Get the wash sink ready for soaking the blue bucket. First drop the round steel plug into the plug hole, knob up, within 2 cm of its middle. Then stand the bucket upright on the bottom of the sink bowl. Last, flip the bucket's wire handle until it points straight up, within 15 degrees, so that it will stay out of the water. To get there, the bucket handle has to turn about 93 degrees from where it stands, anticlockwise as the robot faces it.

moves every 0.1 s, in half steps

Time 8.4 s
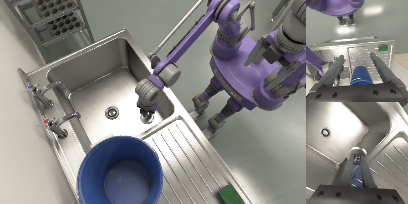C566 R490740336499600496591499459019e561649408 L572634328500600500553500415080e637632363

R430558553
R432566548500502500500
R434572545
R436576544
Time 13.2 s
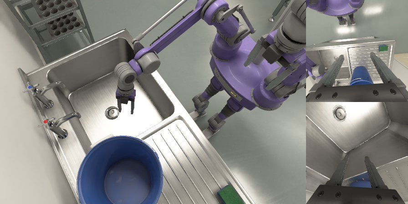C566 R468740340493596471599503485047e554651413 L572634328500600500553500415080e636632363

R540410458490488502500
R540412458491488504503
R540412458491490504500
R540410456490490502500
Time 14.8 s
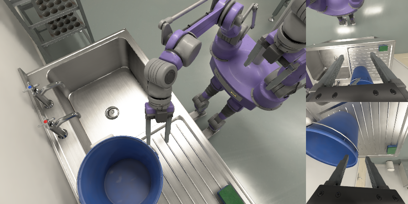C566 R502679287499581441598512516050e565651402 L572634328500600500553500415080e637632363

R513518435492494501500
R508514459495496502500
R504508481
hold
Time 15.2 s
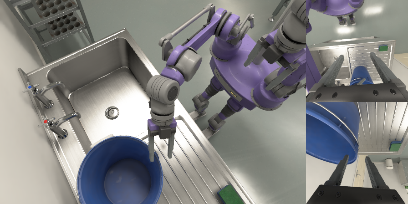C566 R504682277500578438597514518050e563656396 L572634328500600500553500415080e636632363

R500500500
hold
R499502498500500500493
R499510494
R500522485500500500488
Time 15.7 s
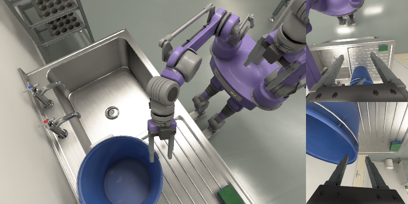C566 R504683276500578438597514518047e563656396 L572634328500600500553500415080e637632363

R499538472
R498552461
R498554461
R500548465
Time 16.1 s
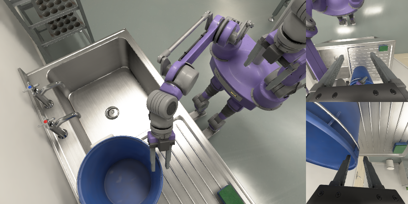C566 R504693269500578438597514518038e562661392 L572634328500600500553500415080e636632363

R500532476
R500518485
R499508494
hold
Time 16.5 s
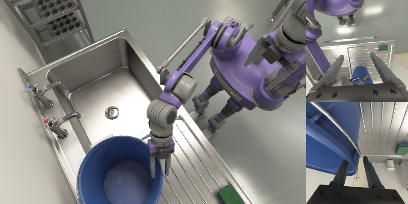C566 R504698265500578438597514518038e561664389 L572634328500600500553500415080e636632363

R500500500500500500462
hold
hold
hold
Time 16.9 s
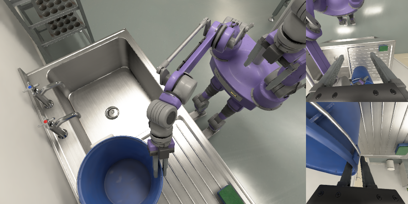C566 R504697265500578438597514518013e561664389 L572634328500600500553500415080e637632363

hold
R502502499499500498500
hold
hold
R505492506
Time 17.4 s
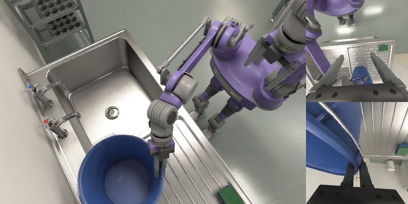C566 R504697265499578438597515519011e561664389 L572634328500600500553500415080e637632363

R508480514
R512466521
R514458527
R513462525
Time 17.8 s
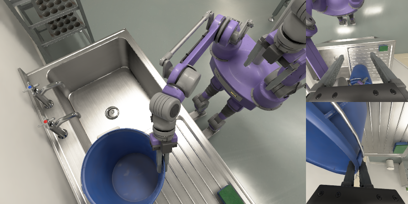C566 R506691269500578437597514518010e563659393 L572634328500600500553500415080e636632363

R507474516501500497500
R503486507
hold
hold
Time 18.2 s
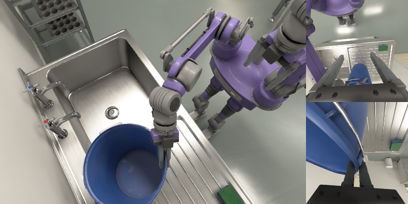C566 R507688271503578438598512518010e564658394 L572634328500600500553500415080e636632363

R500494500501500506500
hold
hold
R496490515499502507500
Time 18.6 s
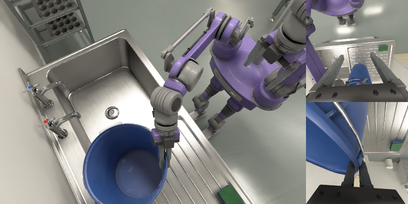C566 R508687271502578438597513518010e564658394 L572634328500600500553500415080e636632363

R493480534500506509500
R487470558501512513500
R483468580502518514500
R479480595502520514500
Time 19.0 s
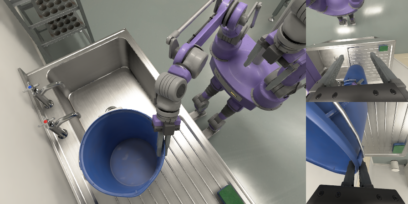C566 R505682283490578438598519509010e570647405 L572634328500600500553500415080e636632363

R476494603502522514500
R468506604501522513500
R462514602502522510500
R453520600501522506500
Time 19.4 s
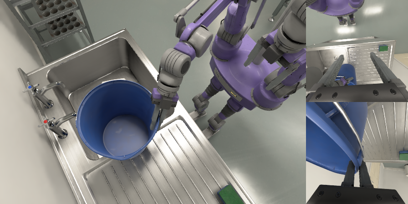C566 R498684305475577442596526493010e579637422 L572634328500600500553500415080e636632363

R448522595502524505500
R449532593502524504500
R453544587502524504500
R454558579502522504500
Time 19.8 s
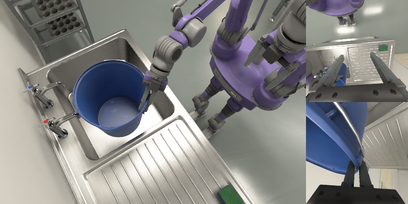C566 R487691325464577447593526475010e584634430 L572634328500600500553500415080e636632363

R456568574503522503500
R458574569503524503500
R458580563503524503500
R460582557502522504500
